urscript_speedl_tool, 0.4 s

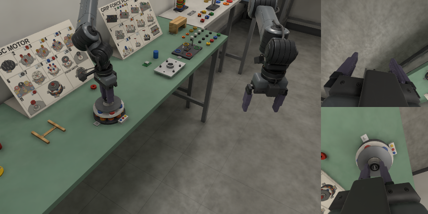R -203 696 864, 0 100 0, 67 0 -74, 31. L 354 570 674, 0 100 0, -100 0 0, 94. Base. Camera 788, 2 65 76, 100 -3 0

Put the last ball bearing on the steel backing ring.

speedl(in_tool([0.001, -0.002, 0.011, 0.00, 0.00, 0.00]), a=5) # right
rq_move(188) # right
speedl(in_tool([0.000, 0.000, 0.000, 0.00, 0.00, 0.00]), a=5) # left
rq_move(0) # left
set_base([0.000, 0.000, 0.000])
